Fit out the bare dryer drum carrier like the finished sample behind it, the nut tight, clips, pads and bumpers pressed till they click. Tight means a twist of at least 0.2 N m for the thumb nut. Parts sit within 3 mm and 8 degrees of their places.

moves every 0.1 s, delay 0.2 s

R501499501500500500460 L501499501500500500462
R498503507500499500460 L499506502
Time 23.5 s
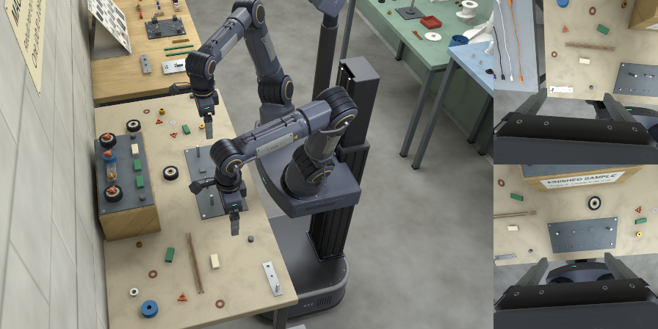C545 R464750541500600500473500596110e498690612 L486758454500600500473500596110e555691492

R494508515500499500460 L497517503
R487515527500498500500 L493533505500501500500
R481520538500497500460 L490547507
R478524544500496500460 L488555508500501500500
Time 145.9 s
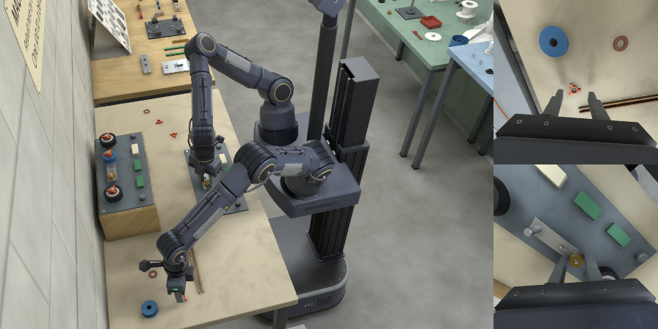C545 R461818539500600500587500451034e458719606 L450817429500600500500500600048e504720472

hold
hold
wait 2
R500500501500522500500
R500500501500544500500
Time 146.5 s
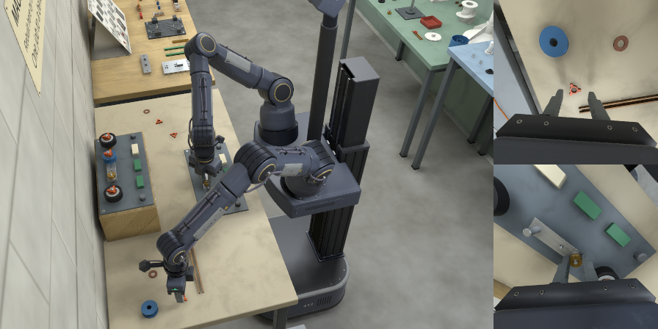C545 R461818538500600500587500451023e458719606 L450817429500600500500500600048e504720472

R500500501500554500500
R500500501500557500500
R500500501500556500500
R500499501500556501500
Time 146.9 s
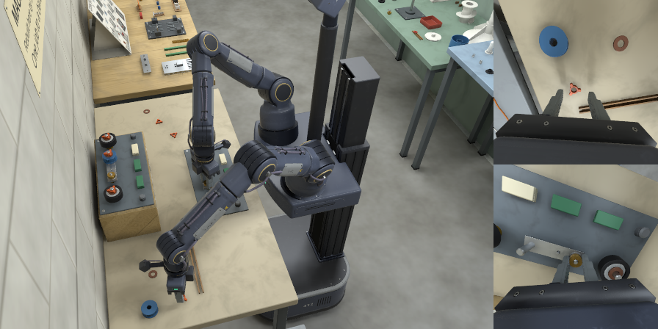C545 R461818538500600500546500411023e462714603 L450817429500600500500500600048e504720472

R500499501500555501500
R500499501500556501500
R500499501500555500500
R500499501500555500500
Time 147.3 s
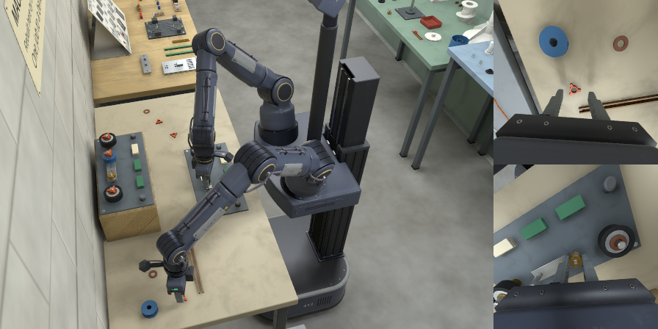C545 R461818539500600500469500405023e468710599 L450817429500600500500500600048e504721472

R500499501500556500500
R500499501500556501500
R500499501500555501500
R500499501500555501500
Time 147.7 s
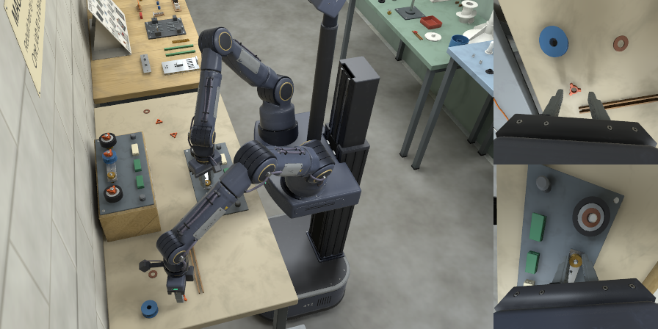C545 R461818539500600500411500455023e474706595 L450817429500600500500500600048e504720472

R500499501500555500500
R500499501500556500500
R500499501500556501500
R500499501500555501500
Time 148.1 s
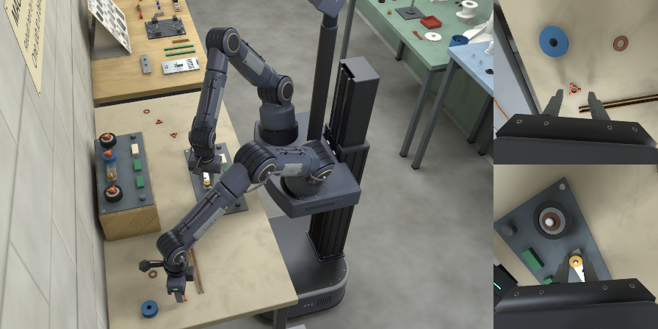C545 R461818539500600500405500531023e480703590 L450817429500600500500500600048e504720472

R500499501500556500500
R500499501500556500500
R500499501500555500500
R500499501500556501500
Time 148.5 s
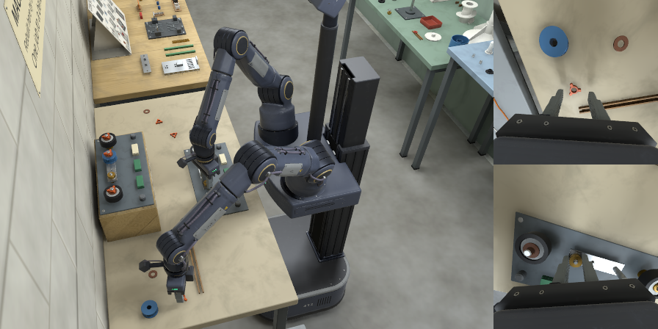C545 R461818539500600500455500589023e487701585 L450817429500600500500500600048e504720472

R500499501500555501500
R500499501500555500500
R500499501500555500500
R500499501500555500500
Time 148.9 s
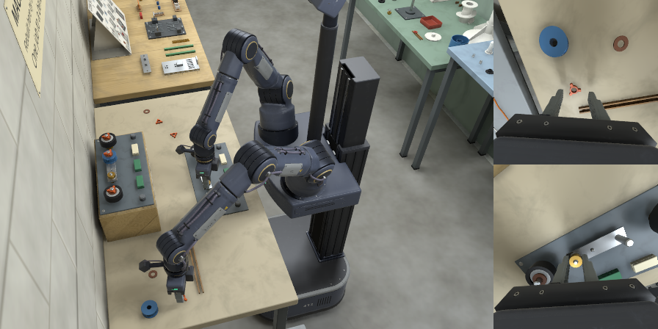C545 R461818538500600500531500595023e495701579 L450817429500600500500500600048e504720472

R500499501500555501500
R500499501500552501500
R500499501500534500500
R500499501500514500500
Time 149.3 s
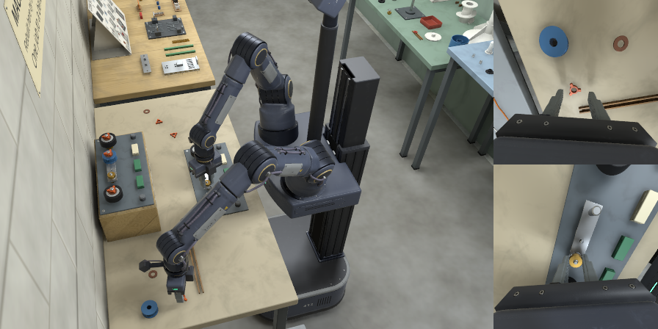C545 R461818538500600500589500546023e503702573 L450817429500600500500500600048e504720472

hold
hold
R500499501500499500514
R500499501500499500511
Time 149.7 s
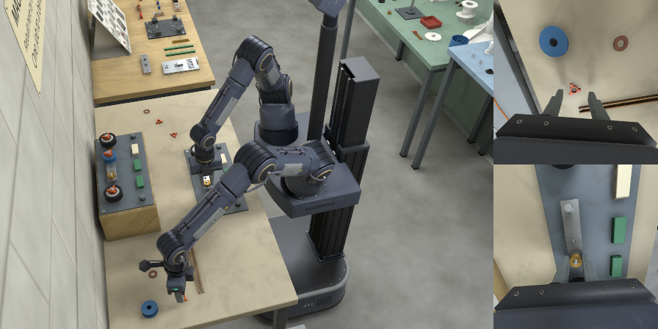C545 R461818538500600500597500526023e504702572 L450817429500600500500500600048e504720472

hold
hold
R501499501500496500500
R501499501500478500500
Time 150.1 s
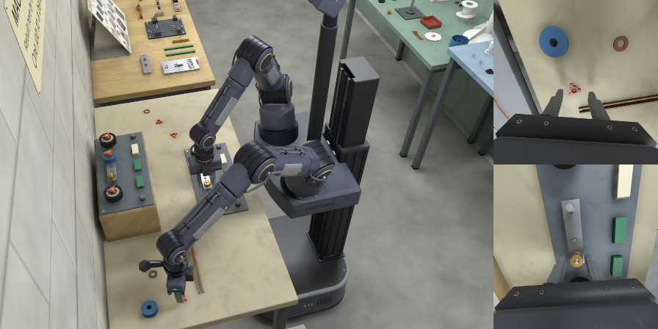C545 R461818538500600500596500526034e504702572 L450817429500600500500500600048e504720472

R501499502500458500500
R501500502500447500500
R501500501500446501500
R501499501500445501500
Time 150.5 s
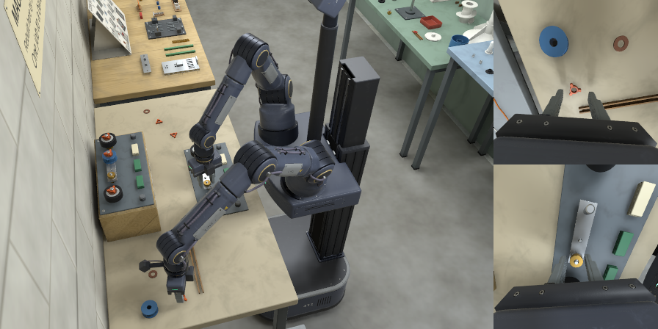C545 R461818539500600500573500569034e499701576 L450817429500600500500500600048e504720472

R501499501500444500500
R500499501500445500500
R500500501500445500500
R501499501500444500500
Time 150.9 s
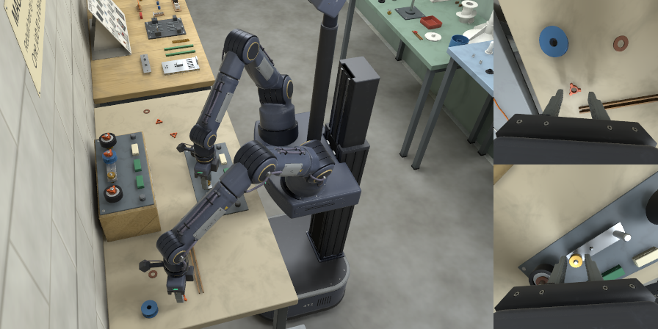C545 R461818538500600500504500600034e491701582 L450817429500600500500500600048e504720472

R501499501500445500500
R501499501500445500500
R501500501500445500500
R501500501500445500500
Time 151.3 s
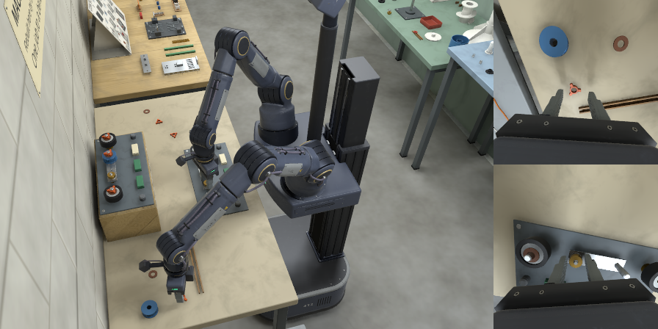C545 R461818538500600500431500573034e484702588 L450817429500600500500500600048e504720472

R500499501500446500500
R500499501500446500500
R501500502500444501500
R501500501500445501500
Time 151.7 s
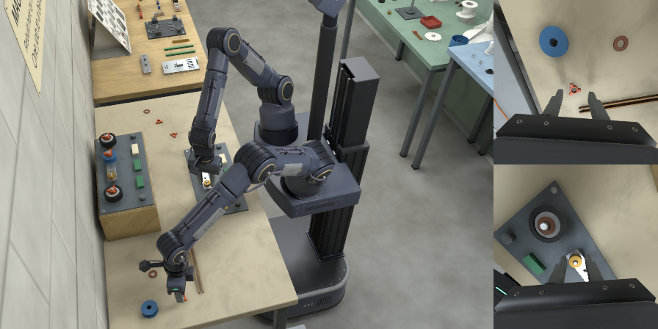C545 R461818538500600500400500502034e477704593 L450817429500600500500500600048e504720472

R501499501500444500500
R500499501500445500500
R500500502500446500500
R501500501500446500500
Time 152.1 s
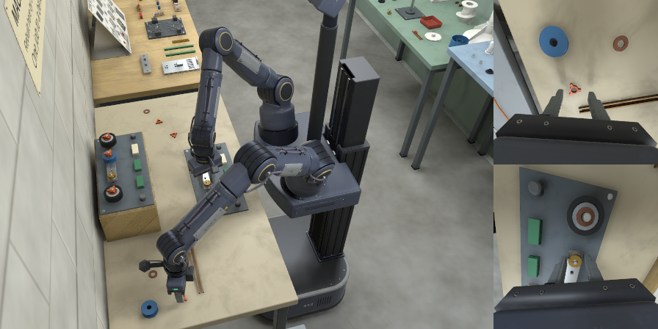C545 R461818538500600500428500431034e470708598 L450817429500600500500500600048e504720472

R501499501500445500500
R501499501500445500500
R501500501500445500500
R501500501500444500500
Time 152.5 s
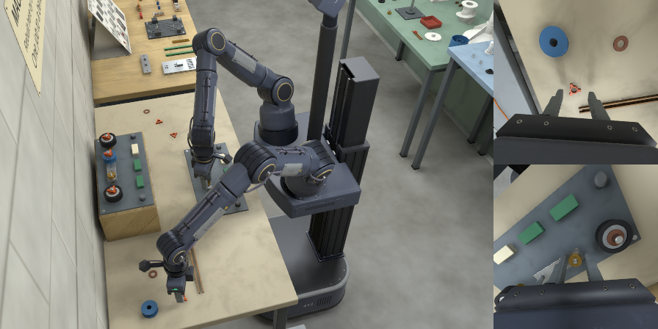C545 R461818538500600500496500400034e464712602 L450817429500600500500500600048e504720472

R501500501500444500500
R501499501500445500500
R500499501500448500500
R500499501499466500500
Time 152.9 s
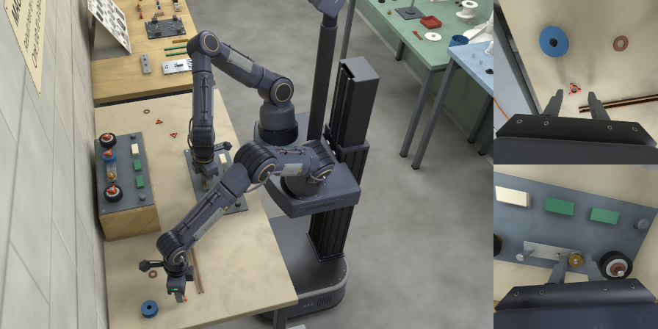C545 R461818538500600500568500427034e459717605 L450817429500600500500500600048e504720472

hold
hold
R501500501500500500466
hold
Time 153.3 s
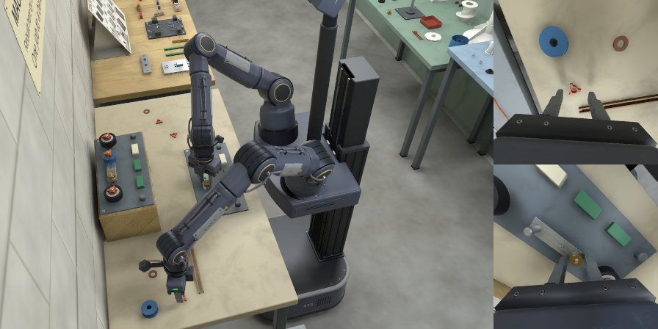C545 R461818538500600500587500451034e457719606 L450817429500600500500500600048e504720472

hold
R501499501
hold
hold
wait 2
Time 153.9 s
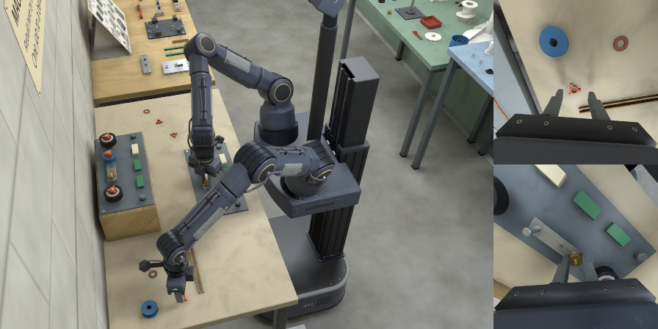C545 R461818538500600500587500451023e457719606 L450817429500600500500500600048e504720472

R500499502500522501500
R500499502500544501500
R500499502500555500500
R500499501500556500500
R501499501500556500500
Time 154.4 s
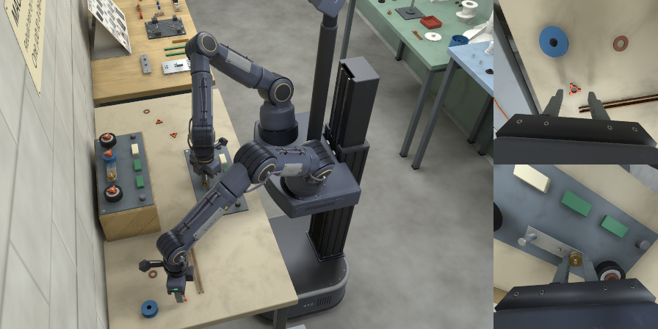C545 R461818538500600500562500422023e460716604 L450817429500600500500500600048e504720472

R501499501500556500500
R501499501500556500500
R501499501500556500500
R501499501500554500500
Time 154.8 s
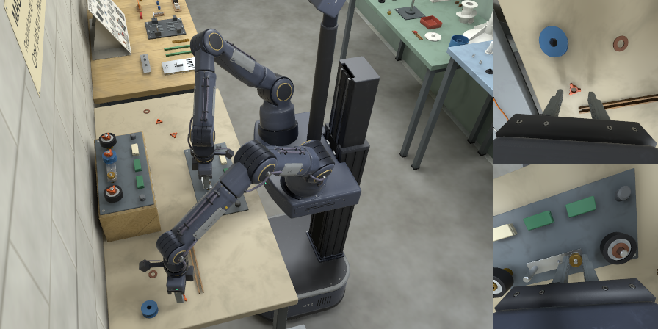C545 R461818539500600500488500401023e466711601 L450817429500600500500500600048e504720472

R501499501500556500500
R500499500500555500500
R500499500500556500500
R500499500500556500500
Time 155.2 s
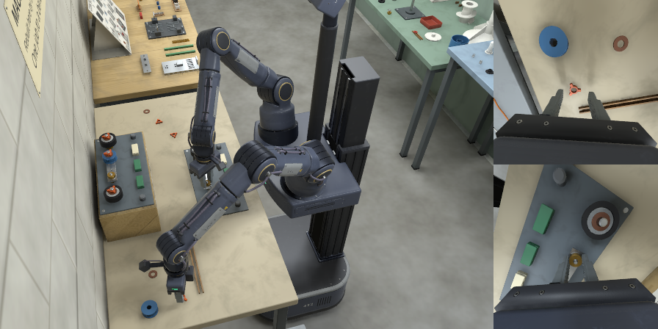C545 R461818539500600500422500438023e472707596 L450817429500600500500500600048e504720472

R500499500500556500500
R500499500500555500500
R500499500500555500500
R500499500500555500500
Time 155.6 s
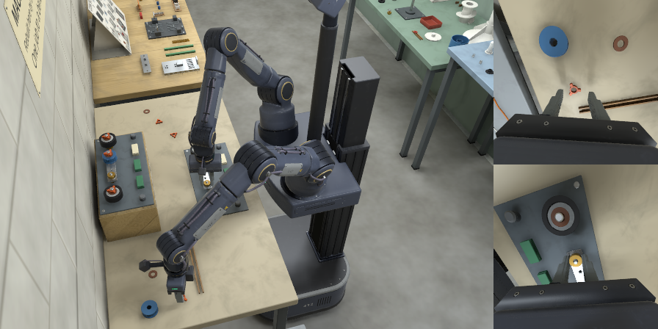C545 R461818539500600500401500512023e479704592 L450817429500600500500500600048e504721472

R499499500500556501500
R499499500500556501500
R499498500500556501500
R499498500500554501500
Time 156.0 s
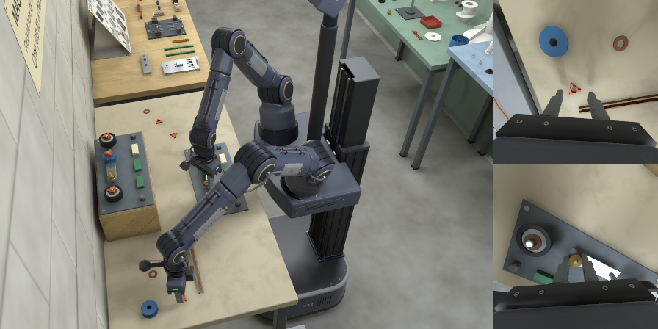C545 R462818539500600500439500579023e486702586 L450817429500600500500500600048e504721472

R499498500500554501500
R499498501500555501500
R499498501500556501500
R499498501500555501500
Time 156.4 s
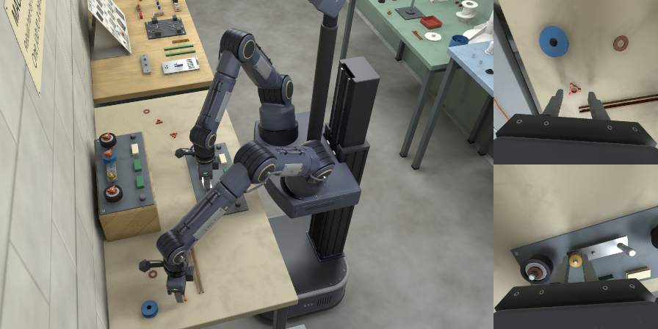C545 R462818538500600500512500599023e493701581 L450817429500600500500500600048e504720472

R499498501500555501500
R499498501500555501500
R499498501500552501500
R499498502500534501500
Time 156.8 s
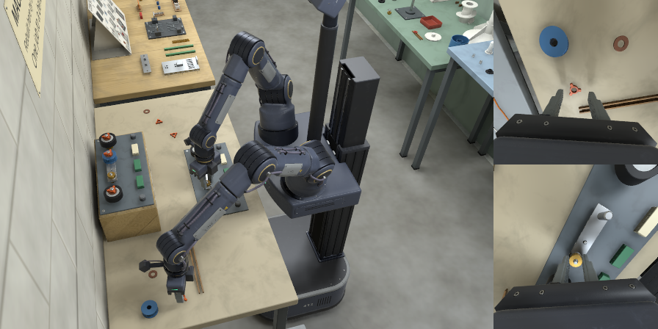C545 R461818538500600500578500562023e501701574 L450817429500600500500500600048e504720472

R499498502500514501500
hold
hold
R499498502500499500514
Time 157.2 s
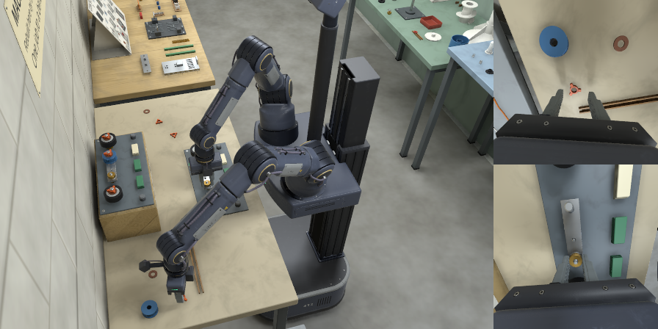C545 R461818538500600500597500526023e504702572 L450817429500600500500500600048e504720472

R499498502500499500511
hold
hold
hold
R502500501
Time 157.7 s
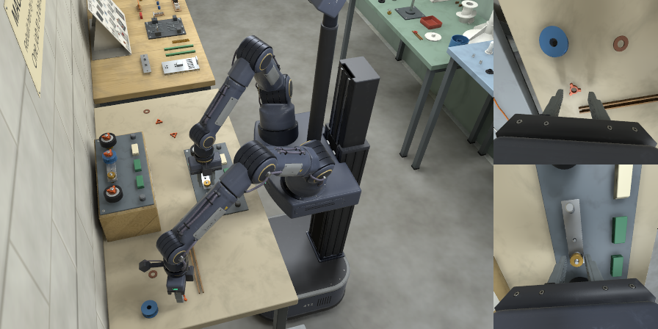C545 R461818538500600500597500526037e504702572 L450817429500600500500500600048e504720472

R502500501500496500500
R501500501500478500500
R500499502500458500500
R500499501500448500500
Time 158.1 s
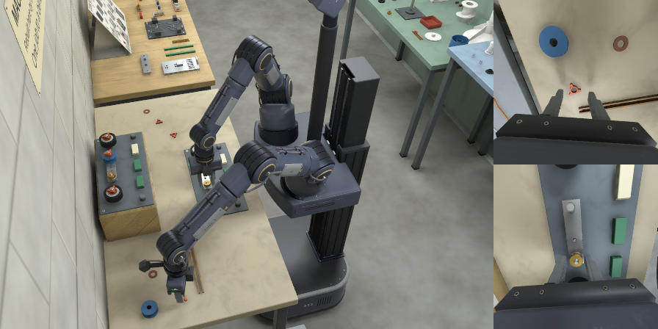C545 R461818538500600500593500538034e502702573 L450817429500600500500500600048e504720472

R501499501500444500500
R501499501500445501500
R501499501500445500500
R501500501500445500500
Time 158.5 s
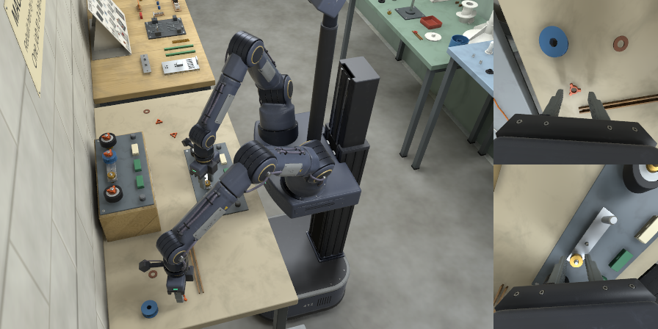C545 R461818538500600500541500591034e495701579 L450817429500600500500500600048e504720472

R501500501500446500500
R501499501500445500500
R500499501500445500500
R500499501500445500500
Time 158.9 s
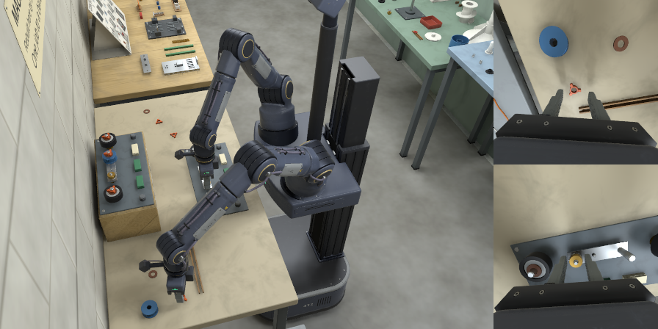C545 R461818538500600500465500594034e488701585 L450817429500600500500500600048e504720472

R501500502500448500500
R501499501500466500500
R501499501500487500500
hold
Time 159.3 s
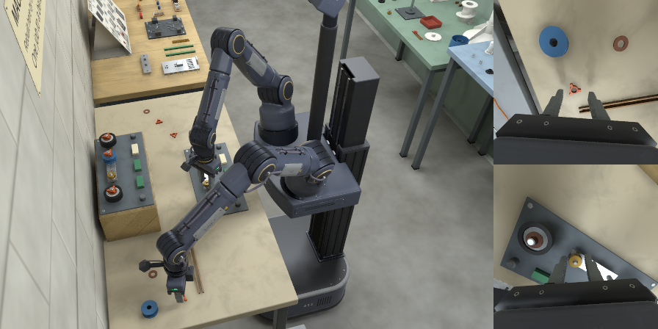C545 R461818539500600500414500551034e481703590 L450817429500600500500500600048e504720472

R501500501500500500466
hold
hold
hold
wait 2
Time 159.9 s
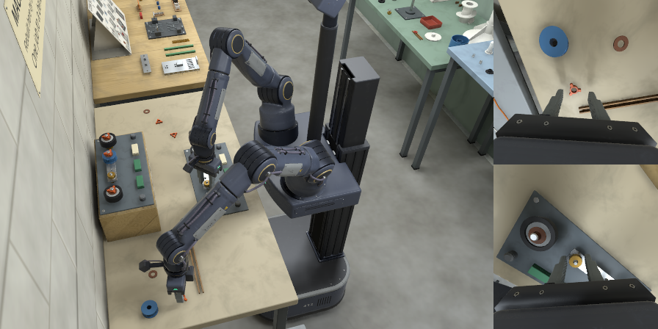C545 R461818538500600500413500549028e481703590 L450817429500600500500500600048e504720472

hold
hold
R500499502500520500500
R500499502500541500500
R500499502500551500500
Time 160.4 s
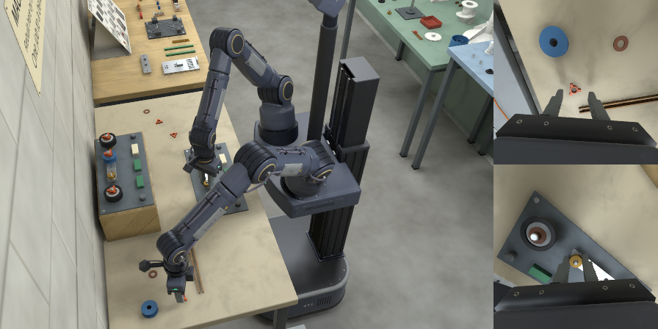C545 R461818538500600500414500551023e482702589 L450817429500600500500500600048e504720472

R501499502500551500500
R501499501500551500500
R501499501500551500500
R501499501500552500500
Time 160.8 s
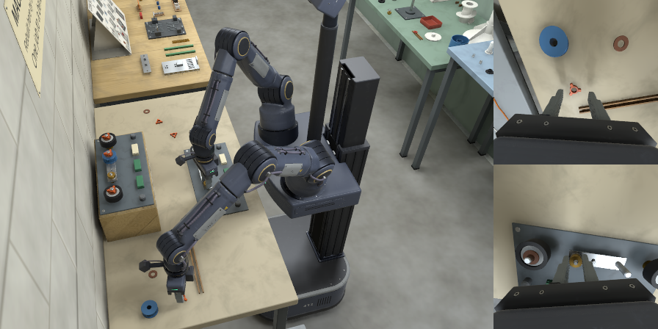C545 R461818538500600500467500594023e488701584 L450817429500600500500500600048e504720472

R501499501500549501500
R500499501500532501500
hold
R500499501499503500500
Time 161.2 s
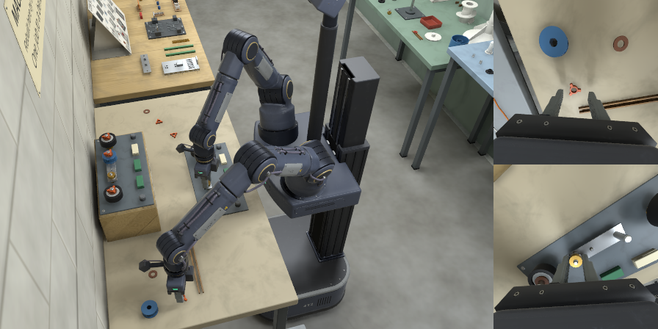C545 R461818539500600500533500594025e495701579 L450817429500600500500500600048e504720472

hold
hold
R500499501500501500514
R500499501500501500509
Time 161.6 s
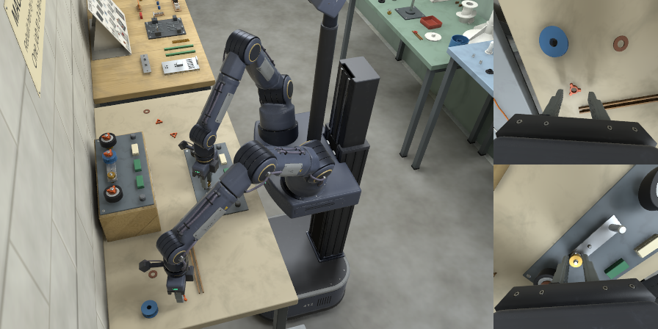C545 R461818539500600500538500592025e495701579 L450817429500600500500500600048e504720472

hold
hold
hold
hold
hold
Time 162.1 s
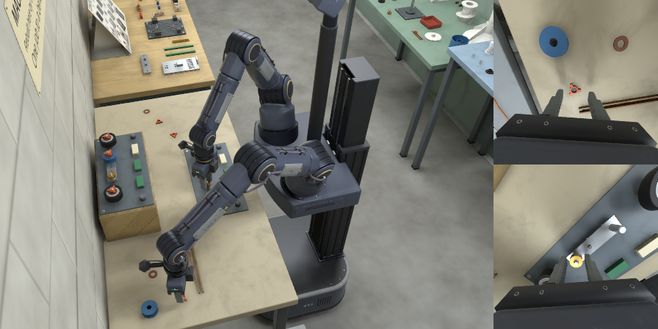C545 R461818538500600500539500592034e495701579 L450817429500600500500500600048e504720472

hold
L500508501
L500516501
L501518501
L501512501
L501506501
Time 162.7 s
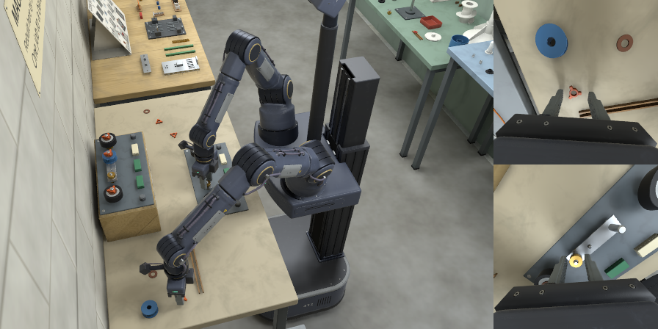C545 R461818538500600500539500592034e495701579 L450823429500600500500500600048e503723471

hold
hold
L501499502500500500460
L501499502500500500460
L500498501500500500460
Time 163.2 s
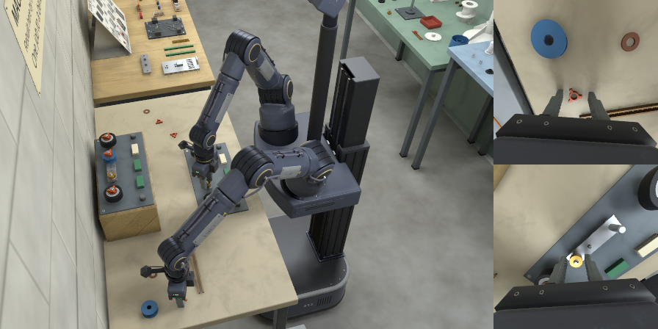C545 R461818539500600500539500592034e495701579 L450824429500600500500500600048e502724470

L500498501499500500460
L501499501499500500472
hold
hold
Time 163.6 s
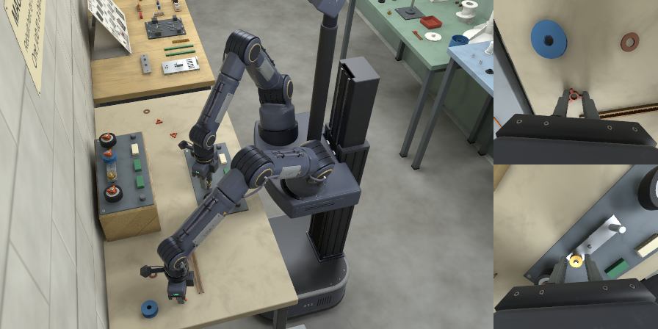C545 R461818539500600500539500592034e495701579 L450824429500600500500500600025e502724471

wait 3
R501488501 L501490505
R499476504 L503482511500501500500
R492466516500499500500 L506479527500502501500e507477516
R483467529500498500515 L509485543500503500500
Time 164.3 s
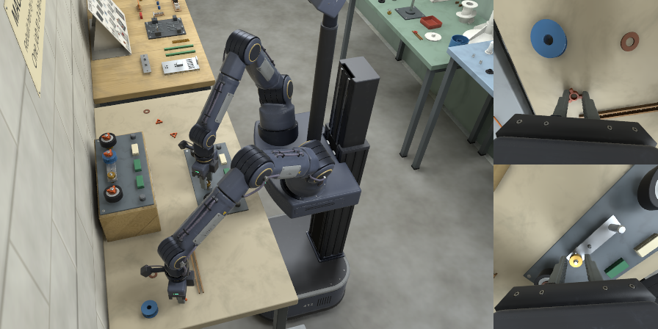C545 R461815538500600500539500592034e496699582 L450822430500600500500500600025e504721472

R475475542500498500500 L511488553500504500500
R471489548500498500500 L511490552500504499500
R469497550500498500500 L512490552501504500500
R468501551 L511490553501504500500
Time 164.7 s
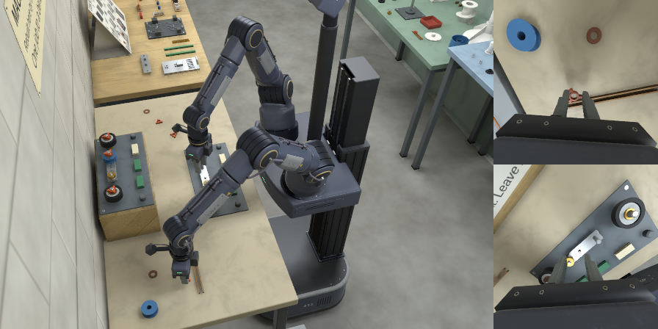C545 R453804551500600500537500593034e494694595 L453816447500600500505500600025e508710481

R469504551500498500500 L512490553500504500500
R470505550 L512491552500504499500
R470506550500498501500 L512491552500504500500
R470505550500498501500 L511491552500504500500
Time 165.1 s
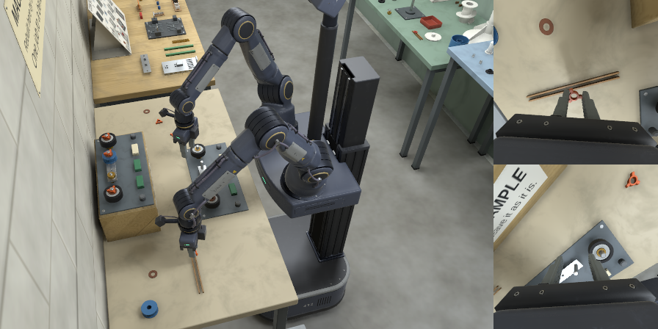C545 R440804571500600500534500594049e488694605 L457813468500600500511500599025e513701490

R470505550 L512491552500504500500
R469505550501498500500 L512491552501504500500
R470506549 L511491551501504500500
R470505549500498500500 L511491551501504500500
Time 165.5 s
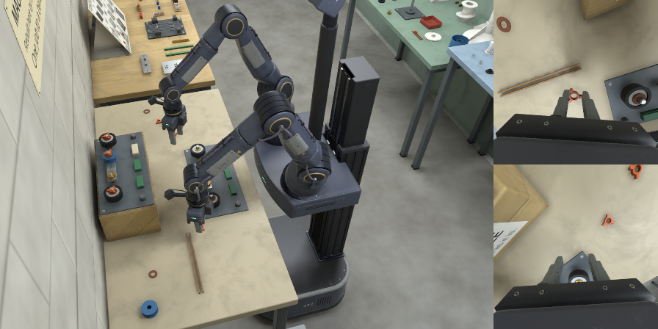C545 R426807591500600499532501595049e481697613 L461809490500600499516501599025e518696497

R470505549 L512492551500504499500
R469505549500498501500 L512494550500504499500
R469506550 L509500540500503500500
R470505549500498500500 L506507525501502500500
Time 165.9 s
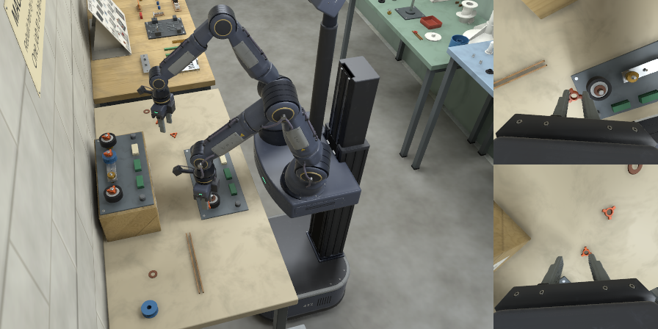C545 R413809611500600499530500595049e473702621 L465806511500600500522500598025e521693504

R469505549501498500500 L503507512
R470505547501498501500 L502503504500501500500
R470506549500498501500
R472507547
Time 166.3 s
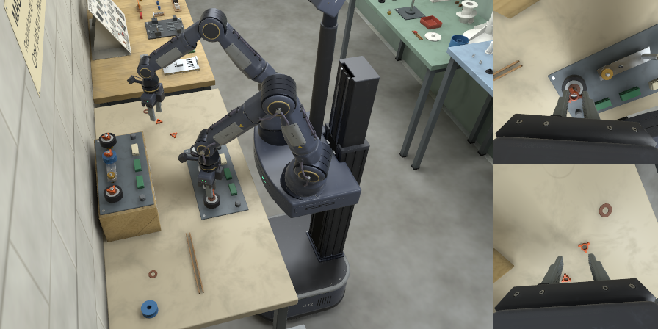C545 R399812631500600500527500596049e464711628 L467808520500600500524500597025e519693507

R478511536500499500500
R486514523
R494510510
hold
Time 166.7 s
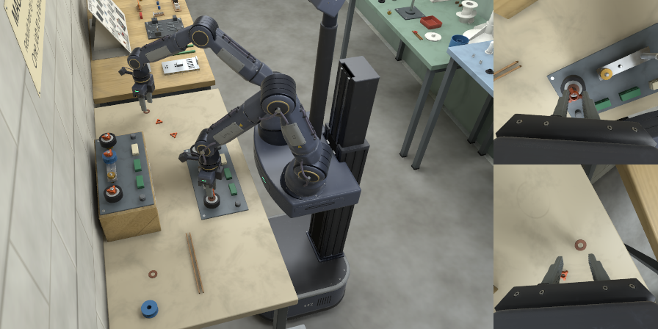C545 R388816648501600499525501597049e456722634 L467808521500600500525500597025e520693507

hold
hold
hold
hold
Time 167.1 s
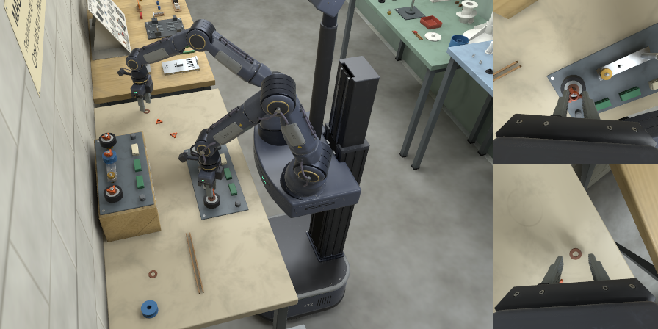C545 R387818650500600500525500597049e455723635 L467808521500600500525500597025e520693507

R501498498 L501500499
R501498497 L501501498
hold
hold
hold
